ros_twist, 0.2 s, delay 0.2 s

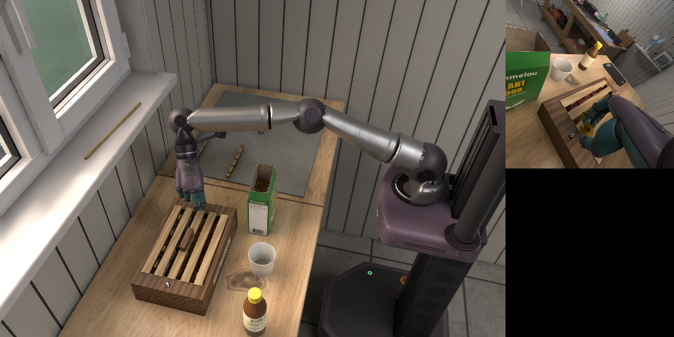R 664 222 125, 0 0 -100, -45 89 0, 19, tips 16 28 124, 24 62 125, 7 63 126, -10 43 56, -22 41 51. Base. Camera 283 984 1052, 20 -70 -69, -96 -27 -1

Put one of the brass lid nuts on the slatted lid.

twist: {linear: {x: 0.000, y: 0.000, z: 0.000}, angular: {x: 0.00, y: 0.00, z: 0.00}}
gripper: {position: 0.004}
thumb: {thumb_x: 0.000, thumb_y: 0.000, thumb_z: 0.000}
index: {index_x: 0.000, index_y: 0.000, index_z: 0.000}
middle: {middle_x: 0.000, middle_y: 0.000, middle_z: 0.000}
ring: {ring_x: 0.000, ring_y: 0.000, ring_z: 0.000}
little: {little_x: 0.000, little_y: 0.000, little_z: 0.000}
cmd_vel: {linear: {x: 0.000, y: 0.000}, angular: {z: 0.00}}
